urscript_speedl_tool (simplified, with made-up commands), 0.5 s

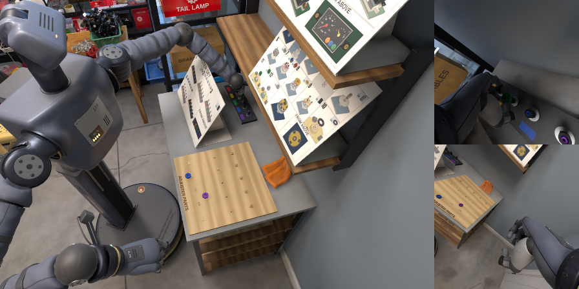R -178 730 164, 0 100 1, 93 0 38, 11, tips 17 28 107, 17 66 108, 6 43 74, -10 40 66, -21 39 60. L 123 1028 1066, 0 100 0, -26 0 -97, 12, tips 17 -28 106, 18 -65 107, 6 -45 63, -10 -42 56, -22 -41 51. Base. Camera 1082, -1 81 58, 100 1 0

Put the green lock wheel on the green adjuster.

right: speedl(in_tool([0.000, 0.000, 0.000, 0.00, 0.00, 0.00]), a=5)
right: rq_move(224)
right: set_thumb([0.000, 0.000, 0.000])
right: set_index([0.000, 0.000, 0.000])
right: set_middle([0.000, 0.000, 0.000])
right: set_ring([0.000, 0.000, 0.000])
right: set_little([0.000, 0.000, 0.000])
left: speedl(in_tool([0.000, 0.000, 0.000, 0.00, 0.00, 0.00]), a=5)
left: rq_move(200)
left: set_thumb([-0.002, 0.014, -0.001])
left: set_index([-0.002, -0.015, 0.000])
left: set_middle([0.000, 0.002, 0.014])
left: set_ring([0.000, 0.002, 0.009])
left: set_little([-0.001, 0.000, 0.007])
set_base([0.000, 0.000, 0.000])
